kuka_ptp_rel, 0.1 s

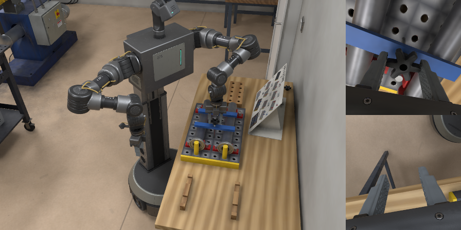R joints 113 61 -122 133 -74 0 119, 377 -383 1017, 0 0 -100, -63 77 0, 46. L joints 104 8 -111 110 -67 7 149, 450 60 1011, 0 -1 -100, 66 75 0, 47. Torso joints 816. Base. Camera 1458 -952 2238, -62 45 -64, 61 79 -3

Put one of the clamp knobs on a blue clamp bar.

L: PTP_REL {A1 -0.28, A2 -0.04, A3 -0.15, A4 -0.12, A5 0.08, A6 -0.28, A7 -0.10}
L: GRIP(37.3)
